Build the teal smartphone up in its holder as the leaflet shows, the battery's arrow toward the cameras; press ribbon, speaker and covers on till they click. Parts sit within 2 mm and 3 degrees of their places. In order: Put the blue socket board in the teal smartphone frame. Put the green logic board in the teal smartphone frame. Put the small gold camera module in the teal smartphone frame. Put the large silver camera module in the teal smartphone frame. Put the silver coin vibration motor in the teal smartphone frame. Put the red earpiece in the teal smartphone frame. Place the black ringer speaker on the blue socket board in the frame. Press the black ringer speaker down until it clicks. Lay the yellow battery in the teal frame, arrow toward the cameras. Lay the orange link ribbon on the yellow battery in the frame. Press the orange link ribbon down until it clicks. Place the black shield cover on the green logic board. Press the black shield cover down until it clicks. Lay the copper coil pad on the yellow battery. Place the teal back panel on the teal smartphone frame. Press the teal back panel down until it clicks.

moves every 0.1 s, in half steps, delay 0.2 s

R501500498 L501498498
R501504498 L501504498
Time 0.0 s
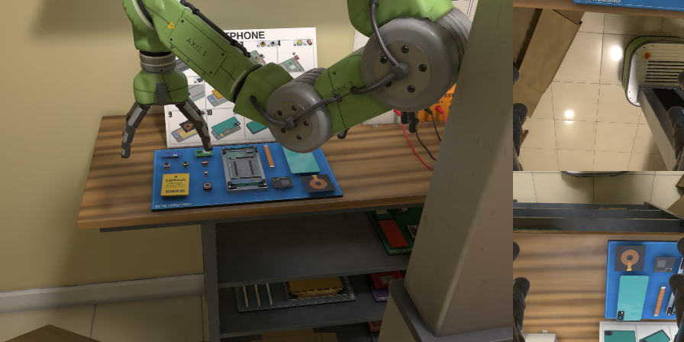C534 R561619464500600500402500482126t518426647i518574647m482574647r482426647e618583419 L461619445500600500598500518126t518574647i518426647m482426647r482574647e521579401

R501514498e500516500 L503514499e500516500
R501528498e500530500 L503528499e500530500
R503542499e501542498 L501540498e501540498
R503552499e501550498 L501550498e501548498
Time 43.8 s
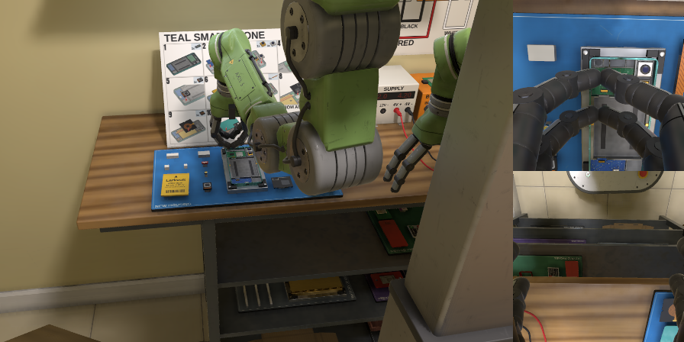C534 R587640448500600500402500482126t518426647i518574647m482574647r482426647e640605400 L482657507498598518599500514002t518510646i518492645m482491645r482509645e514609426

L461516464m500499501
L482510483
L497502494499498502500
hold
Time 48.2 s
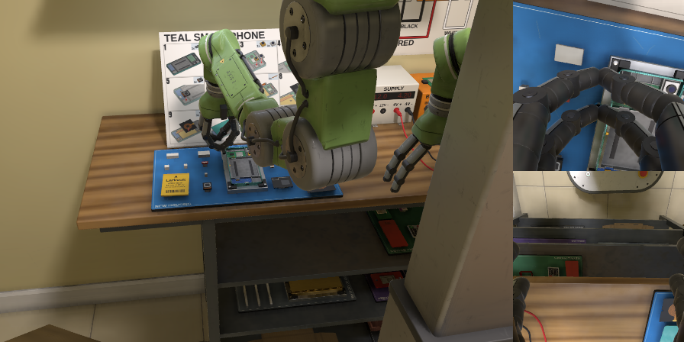C534 R587640449500600500402500482126t518426647i518574647m482574647r482426647e640605400 L482659516494599516594500534000t518505646i518495646m482494646r482506646e512606434

L509506512
hold
hold
hold
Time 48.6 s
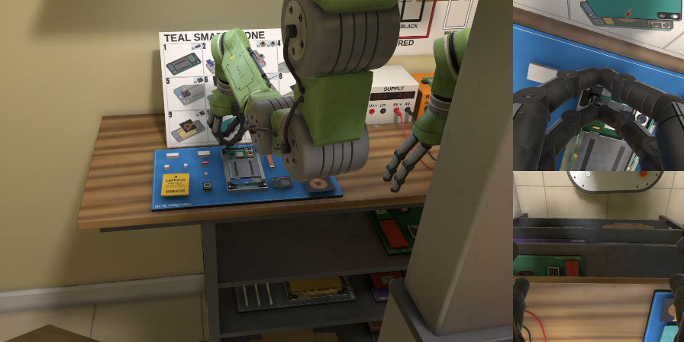C534 R587640448500600500402500482126t518426647i518574647m482574647r482426647e640605400 L484660520493599516592500539000t518505646i518495646m482494646r482506646e513605437

hold
L501506498
L501510498
L501510498
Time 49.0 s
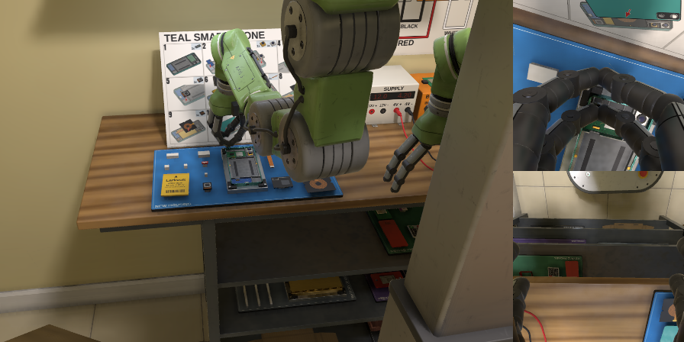C534 R587640448500600500402500482126t518426647i518574647m482574647r482426647e640605400 L484662520494598516592500539000t518505646i518495646m482494646r482506646e513606437

L500506500
hold
hold
hold
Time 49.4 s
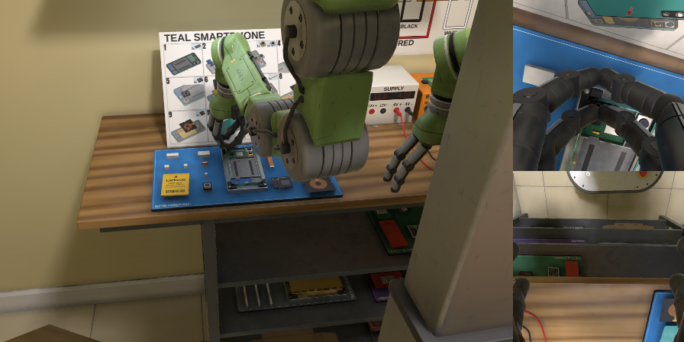C534 R587640448500600500402500482126t518426647i518574647m482574647r482426647e640605400 L484663520494598516592500539000t518505646i518495646m482494646r482506646e513606437

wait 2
Lt500489494i500517491m500517491r500483491
Lt500495497i500509495m500509495r500491495
Lt500502500i500499499m500500499r500500499
Lt500504501i500496501m500496501r500504501
Lm500496501
hold
L500496500m500499500r500501500
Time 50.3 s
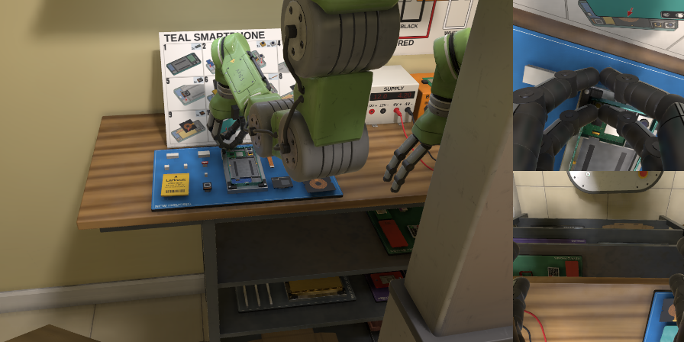C534 R587640448500600500402500482126t518426647i518574647m482574647r482426647e640605400 L484663520494598516592500539001t518509647i518492646m482492647r482509646e513606437

L500494500
L501492498
L499492497
L499492497
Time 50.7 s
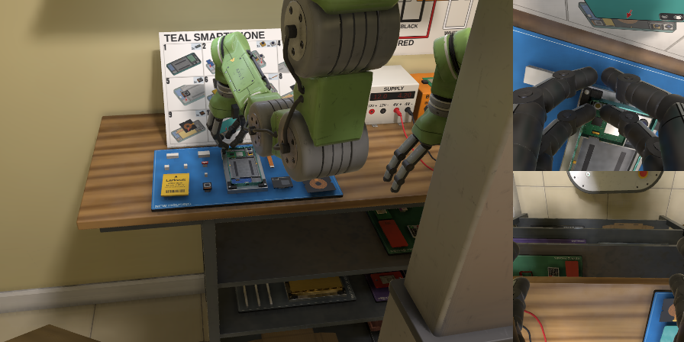C534 R587640448500600500402500482126t518426647i518574647m482574647r482426647e640605400 L484662521494598516592500539002t518509647i518491647m482491647r482509647e513606437

hold
L501498498
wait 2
L501490498t500502500i500497500m500498500r500502500
L499482497t500505500i500495500m500495500r500505500
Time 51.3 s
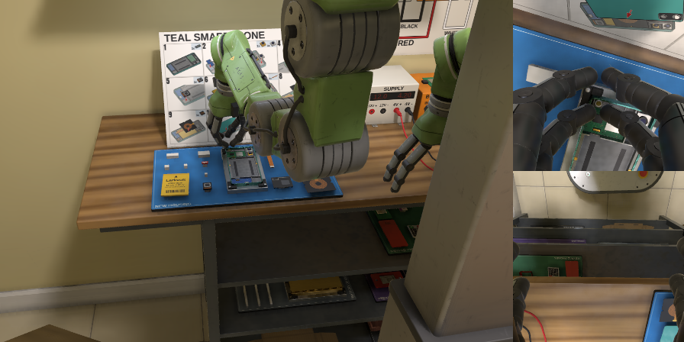C534 R587640448500600500402500482126t518426647i518574647m482574647r482426647e640605400 L484661521494598516592500539002t518509647i518491647m482491647r482509647e513606437

L490480490500504500500
L477482476499512502500m500497500r500503500
L453488457500526500500
L438500444500534500500
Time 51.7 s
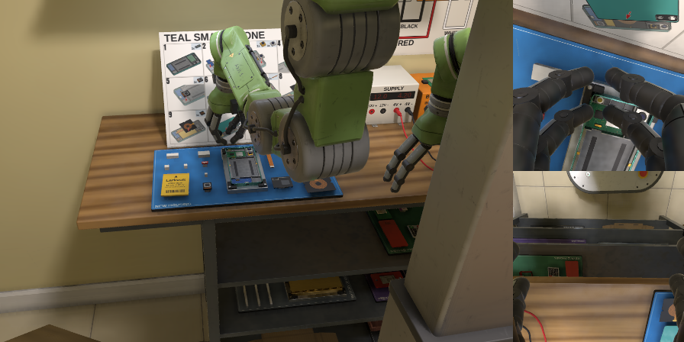C534 R587640448500600500402500482126t518426647i518574647m482574647r482426647e640605400 L482657518494598517594500535011t518514647i518487647m482486647r482514647e512605436

L447510452500528500500
L466516467498518499500
L486512485
L496504495499502502500
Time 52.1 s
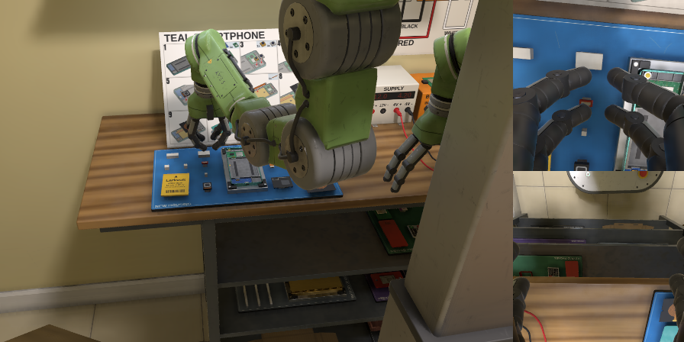C534 R587640448500600500402500482126t518426647i518574647m482574647r482426647e640605399 L471659509498598517599499515012t518514647i518486647m482486647r482514647e508607430

hold
hold
hold
hold
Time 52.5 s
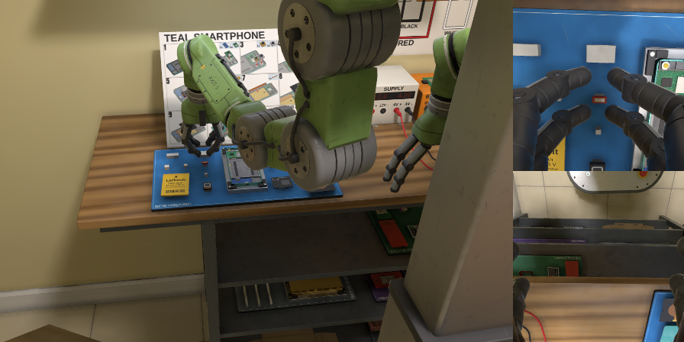C534 R587640449500600500402500482126t518426647i518574647m482574647r482426647e640605400 L470660508497599517599500514012t518514647i518486647m482486647r482514647e508607430

L501508498
L503518499
L503520499
L502516497
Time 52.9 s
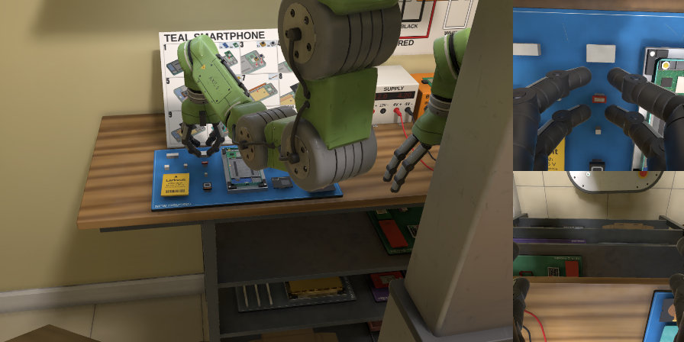C534 R587640448500600500402500482126t518426647i518574647m482574647r482426647e640605400 L470662508497599517599500515012t518514647i518486647m482486647r482514647e508608430

L502512497
L501508498
hold
hold
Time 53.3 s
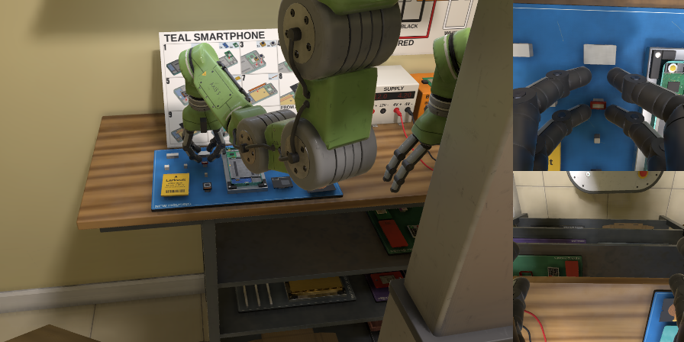C534 R587640448500600500402500482126t518426647i518574647m482574647r482426647e640605400 L471665508497599517599500515012t518514647i518486647m482486647r482514647e509609430

hold
Lt500494500i500506500m500505500r500495500
hold
Lt500494500m500505500r500495500
Lt500494500i500506500m500506500r500495500
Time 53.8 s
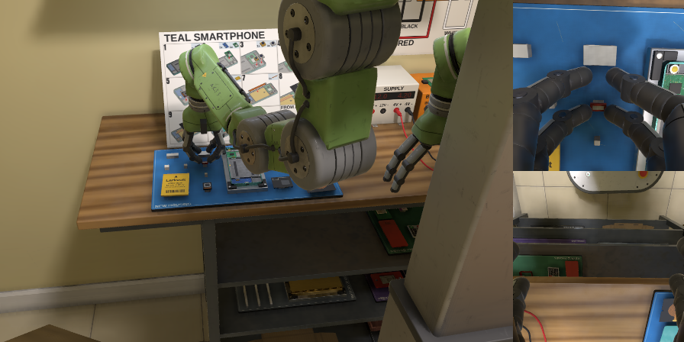C534 R587640448500600500402500482126t518426647i518574647m482574647r482426647e640605400 L471665508497599517599500515003t518509647i518491647m482490647r482510647e509609430

Lm500506500r500495500
Lt500498498i500503498m500504498r500496498
L501500498t500496497i500508496m500508496r500491496
L501498498t500492495i500512493m500513493r500487493e500508500
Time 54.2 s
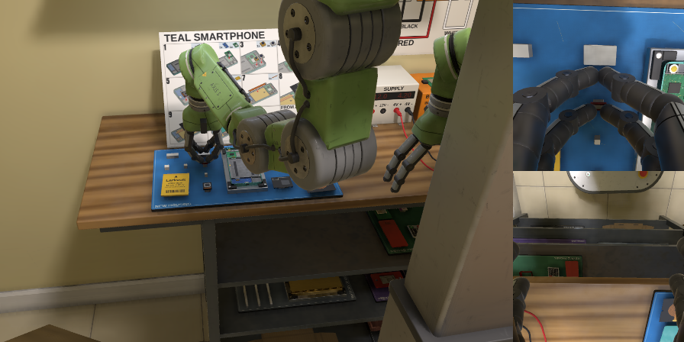C534 R587640448500600500402500482126t518426647i518574647m482574647r482426647e640605400 L471665508497599517599500515000t518506647i518493648m482491648r482510648e508609430

L501492498i500512494m500514493r500486493
L501484498i500512494
L501480498
L499478497
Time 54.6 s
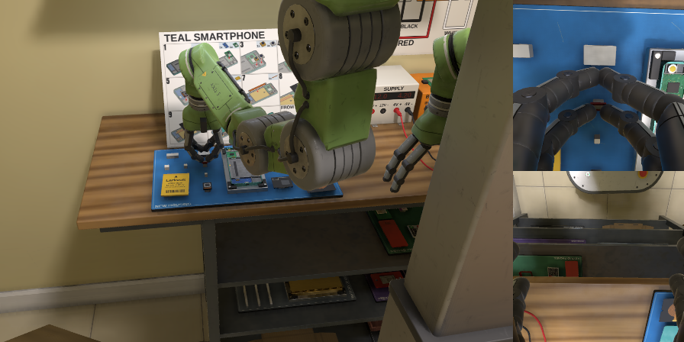C534 R587640448500600500402500482126t518426647i518574647m482574647r482426647e640605400 L471663508497599517599500515000t518506646i518494646m482491647r482510647e509610430

L501478498
L501480498
L501484498
L501492498
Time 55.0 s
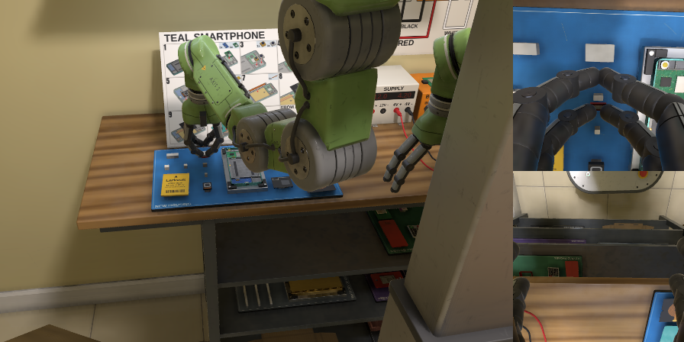C534 R587640448500600500402500482126t518426647i518574647m482574647r482426647e640605400 L471659508497598517599500515000t518506646i518494646m482491647r482510647e508608430

hold
hold
L517496510
L541494525
L569498544
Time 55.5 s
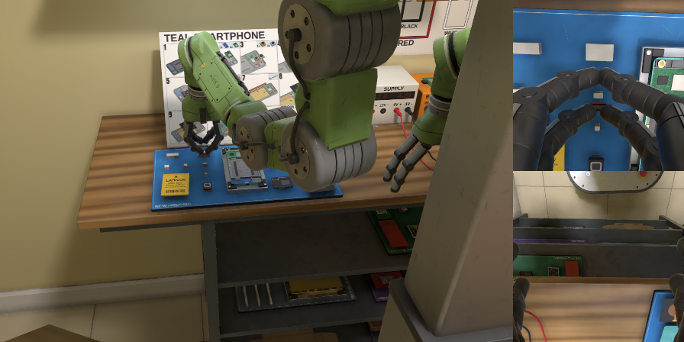C534 R587640448500600500402500482126t518426647i518574647m482574647r482426647e640605400 L471658508497599517599500515000t518506646i518494646m482491647r482509647e509607431

L587504557
L576512548
L549516528
L524510511
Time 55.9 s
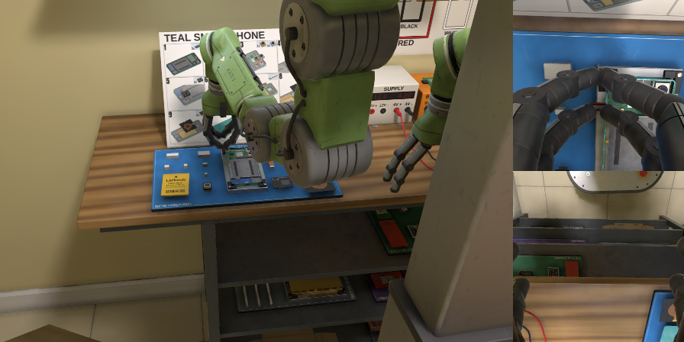C534 R587640448500600500402500482126t518426647i518574647m482574647r482426647e640605400 L486659519497599517599501515000t518506646i518494646m482491647r482509647e513606436

L506504501
hold
hold
hold
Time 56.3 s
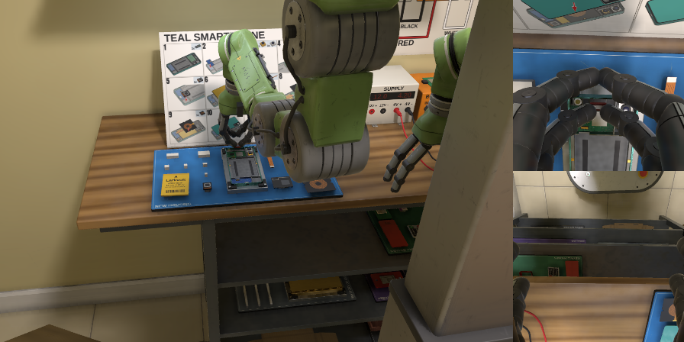C534 R587640448500600500402500482126t518426647i518574647m482574647r482426647e640605400 L491661521497599517599500515000t518506646i518494646m482491647r482509647e514606437

L501504498
L501508498
L501508498
L500506500
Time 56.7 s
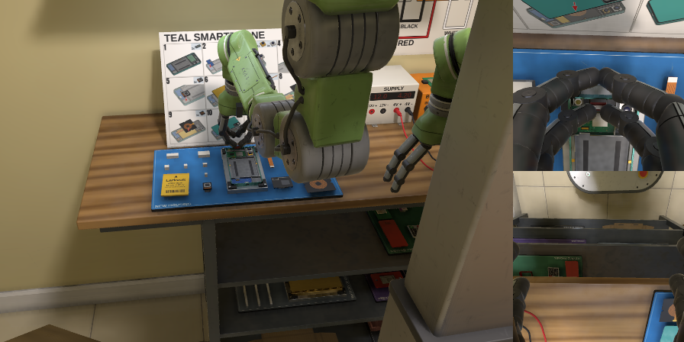C534 R587640448500600500402500482126t518426647i518574647m482574647r482426647e640605400 L491662521497599517599500515000t518506646i518494646m482491647r482509647e514607437

hold
hold
hold
hold
